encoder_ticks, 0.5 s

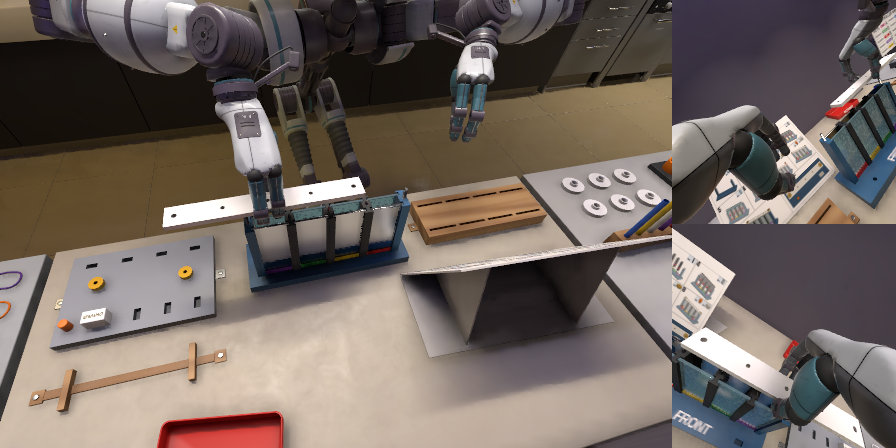R joints 7 115 44 112 86 -69 53, 714 -391 229, 1 0 -100, 98 -18 1, 38, tips 22 29 153, 30 87 154, 6 88 154. L joints 146 52 -88 126 61 -53 58, 699 18 254, 38 -25 -89, -74 49 -45, 31, tips 21 -32 153, 30 -83 155, 6 -84 155. Torso joints 284. Camera 1135 -459 669, -57 27 -78, 41 91 2
2133,3353,2554,3325,3023,1262,2648,38,22,29,153,30,87,154,6,88,154,3709,2635,1047,3486,2737,1445,2705,31,21,-32,153,30,-83,155,6,-84,155,284

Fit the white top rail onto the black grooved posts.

2094,3453,2577,3349,3027,1289,2768,23,25,57,146,30,69,149,6,78,151,3710,2634,1048,3485,2738,1444,2705,31,21,-32,153,30,-83,155,6,-83,155,283
